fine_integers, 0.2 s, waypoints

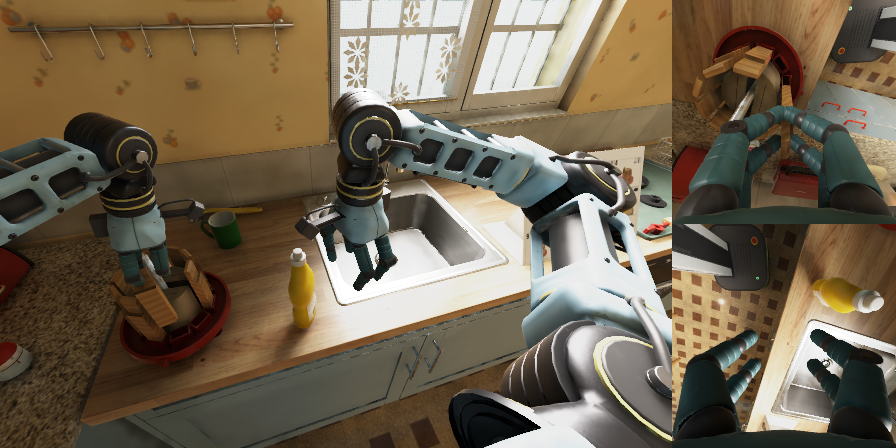R 351 -234 1180, 0 1 -100, 100 1 0, 54, tips 19 -35 131, 19 35 131, -19 34 131, -19 -36 131. L 545 47 1153, 5 19 -98, -100 8 -3, 0, tips 19 5 129, 19 -4 131, -19 -8 130, -19 11 131. Base. Head -34 40. Camera 126 -49 1506, 64 -43 -64, -56 -83 0
35104,-23439,117961,-22071,-22340,-106,5417,1855,-3515,13060,1857,3522,13121,-1857,3443,13065,-1857,-3550,13135,54546,4681,115253,-20206,21760,1631,0,1874,508,12947,1857,-433,13053,-1857,-797,13023,-1857,1143,13074,0,0,0,-5886,6928

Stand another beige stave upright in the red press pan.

35077,-23472,117955,-22030,-22350,-123,5409,1855,-3600,13059,1857,3526,13131,-1857,3463,13069,-1857,-3540,13142,54812,4589,111649,-20203,21749,1560,0,1901,-1619,11592,1857,2871,10527,-1857,2551,10590,-1857,-2369,10702,3,3,0,-5879,6929
